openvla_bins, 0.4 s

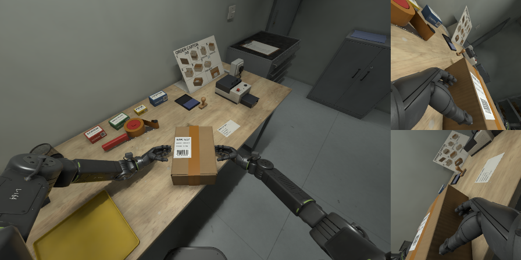R 105 108 714, -100 2 -2, -3 -51 86, 75, tips 12 -4 105, 18 83 106, 3 83 105, -10 84 102, -23 82 89. L -129 108 711, 100 0 -2, -1 51 -86, 75, tips 12 5 104, 18 -83 105, 4 -83 106, -11 -83 102, -23 -80 90. Base. Head 0 49. Camera 1560, 0 -66 -75

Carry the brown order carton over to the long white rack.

125 128 128 128 128 128 237 128 128 128 128 128 128 128 128 128 128 128 128 128 128 128 131 128 129 128 128 128 236 128 128 128 128 128 128 128 128 128 128 128 128 128 128 128 128 128 128 128 128
